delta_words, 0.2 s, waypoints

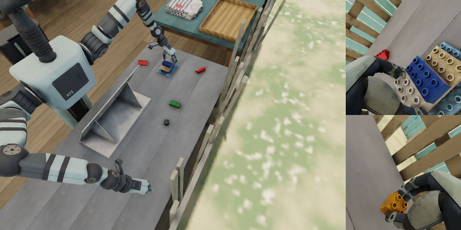R -122 877 158, 0 100 0, 100 0 -8, 26, tips 13 20 104, 19 59 105, 4 58 105, -8 35 47. L -14 896 965, 0 100 0, -88 0 47, 63, tips 12 -2 104, 19 -78 107, 4 -77 105, -8 -36 47. Base. Camera 945, 1 86 52, 100 -1 0

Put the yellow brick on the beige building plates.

R up 44 cw 12 close 15t502530488i499484496m500486495r500501499 L left 1 up 2 tipaway 0 open 7t500505500i500495499m500494500r500501502 B500500500
